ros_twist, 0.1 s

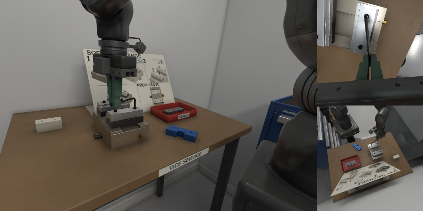R 483 193 136, 0 0 -100, -99 -12 0, 4. Camera 132 419 265, 62 -72 -31, -74 -67 7

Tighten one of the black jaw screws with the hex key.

twist: {linear: {x: 0.003, y: -0.001, z: 0.000}, angular: {x: 0.00, y: 0.00, z: 0.00}}
gripper: {position: 0.020}
